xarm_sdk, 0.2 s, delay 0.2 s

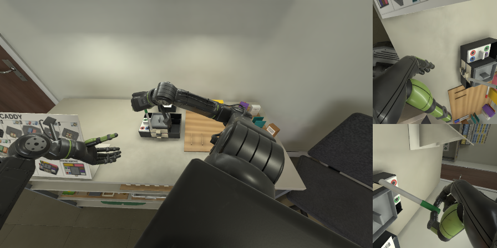R 501 -385 212, 55 -55 -63, 66 75 -7, 2, tips 18 35 106, 18 57 108, 6 45 62, -10 42 56, -22 41 51. L 464 -177 178, -46 -85 -24, -28 -12 95, 96, tips 15 12 123, 21 -106 124, 4 -106 125, -13 -107 122, -28 -104 102. Base. Head -58 47. Camera 65 -71 621, 36 -58 -73, -85 -53 0
right.set_servo_cartesian([500.7, -385.4, 212.3, -173.3, 50.6, 143.9])
right.set_gripper_position(13)
right.move_thumb(17.8, 34.5, 105.5)
right.move_index(18.4, 57.3, 108.0)
right.move_middle(6.4, 44.8, 62.4)
right.move_ring(-10.5, 42.0, 56.3)
right.move_little(-21.8, 41.3, 51.2)
left.set_servo_cartesian([464.2, -177.5, 178.2, 104.3, -10.3, -31.2])
left.set_gripper_position(850)
left.move_thumb(15.0, 12.0, 123.1)
left.move_index(21.1, -105.7, 124.2)
left.move_middle(4.0, -106.2, 125.3)
left.move_ring(-12.6, -106.9, 121.5)
left.move_little(-28.2, -104.4, 102.2)
base.move(0.0, 0.0, 0.0)
head.move(-58.0, 47.0)

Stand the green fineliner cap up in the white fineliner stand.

right.set_servo_cartesian([547.4, -398.1, 248.4, -166.7, 65.6, 133.4])
right.set_gripper_position(0)
right.move_thumb(17.9, 38.9, 103.6)
right.move_index(19.8, 51.1, 104.4)
right.move_middle(6.4, 44.7, 62.9)
right.move_ring(-10.2, 41.8, 56.4)
right.move_little(-21.0, 40.6, 51.7)
left.set_servo_cartesian([464.2, -177.5, 178.1, 104.2, -10.2, -31.2])
left.move_index(21.1, -105.6, 124.2)
base.move(0.1, 0.0, 0.0)
